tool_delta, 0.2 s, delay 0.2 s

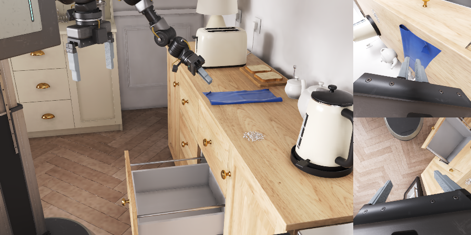R -219 299 923, 0 100 0, 56 0 83, 110. L 139 536 1504, 64 57 -52, 5 65 76, 16. Camera 1462, 0 43 90, 100 0 0

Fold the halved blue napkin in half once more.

R500500500 L495494513491513531494
